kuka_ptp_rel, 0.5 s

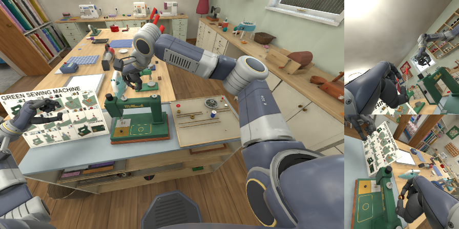R joints 11 100 -77 71 85 -70 17, 561 69 299, 0 0 -100, 71 70 -1, 5, tips 18 32 107, 19 59 108, 6 44 68, -10 41 60, -22 41 55. L joints 63 48 -30 59 126 -93 -76, 515 364 272, 46 -79 -41, -23 34 -91, 12, tips 17 -28 106, 17 -66 108, 6 -43 74, -10 -40 66, -21 -39 59. Torso joints 645. Base. Head -11 50. Camera 110 -14 622, 63 -13 -77, -20 -98 0

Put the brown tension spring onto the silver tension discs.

R: PTP_REL {A1 -9.79, A2 -1.44, A3 -4.24, A4 -6.88, A5 -5.35, A6 2.29, A7 7.34}
R: GRIP(0.0)
R: SET_thumb({thumb_x 0.2, thumb_y 1.0, thumb_z -0.8})
R: SET_index({index_x -0.9, index_y -0.7, index_z -0.4})
R: SET_middle({middle_x 0.0, middle_y 0.0, middle_z -1.2})
R: SET_ring({ring_x 0.1, ring_y 0.5, ring_z -1.3})
R: SET_little({little_x -0.3, little_y 0.1, little_z -1.7})
L: PTP_REL {A1 0.01, A2 -0.08, A3 -0.02, A4 0.23, A5 -0.05, A6 0.11, A7 0.08}
